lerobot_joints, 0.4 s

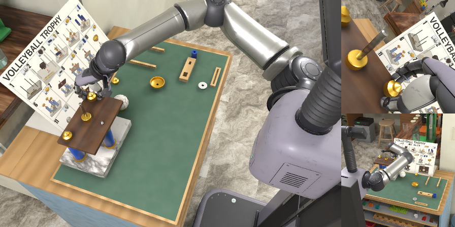R joints 107 31 70 85 -103 -54 52, 616 -50 179, 0 0 -100, 99 17 0, 36, tips 13 15 105, 19 63 106, 6 63 105, -8 34 55. Torso joints 761. Base. Camera 207 372 866, 19 -53 -83, -94 -33 -1
{"j1.pos": 106.7, "j2.pos": 31.2, "j3.pos": 69.9, "j4.pos": 85.2, "j5.pos": -103.5, "j6.pos": -54.4, "j7.pos": 52.1, "grip.pos": 44, "thumb_x.pos": 12.9, "thumb_y.pos": 15.0, "thumb_z.pos": 104.9, "index_x.pos": 19.4, "index_y.pos": 63.0, "index_z.pos": 105.7, "middle_x.pos": 5.7, "middle_y.pos": 63.5, "middle_z.pos": 105.5, "ring_x.pos": -8.1, "ring_y.pos": 33.6, "ring_z.pos": 55.4, "t1.pos": 761.4, "forward.pos": 0.0, "left.pos": 0.0, "turn_left.pos": 0.0}

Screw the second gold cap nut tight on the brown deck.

{"j1.pos": 98.9, "j2.pos": 34.0, "j3.pos": 80.0, "j4.pos": 74.6, "j5.pos": -76.9, "j6.pos": -50.8, "j7.pos": -7.9, "grip.pos": 44, "thumb_x.pos": 12.7, "thumb_y.pos": 14.9, "thumb_z.pos": 105.0, "index_x.pos": 19.3, "index_y.pos": 62.6, "index_z.pos": 105.6, "middle_x.pos": 5.7, "middle_y.pos": 63.5, "middle_z.pos": 105.5, "ring_x.pos": -8.1, "ring_y.pos": 33.7, "ring_z.pos": 55.0, "t1.pos": 760.4, "forward.pos": 0.1, "left.pos": 0.0, "turn_left.pos": 0.0}
